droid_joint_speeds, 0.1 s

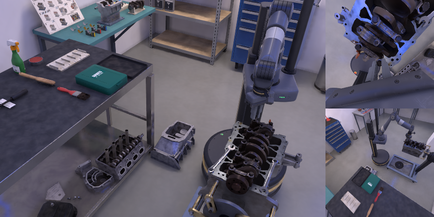R joints 13 41 66 0 73 133, 575 -121 1025, 0 1 -100, 56 -83 -1, 13. Torso joints 530. Base. Camera 1714 -377 1864, -80 -10 -60, -14 99 2

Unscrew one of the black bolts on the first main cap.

[-0.01, 0.01, -0.02, 0.00, 0.02, -0.98, 1.00, -0.001, 0.000, 0.000, 0.00]
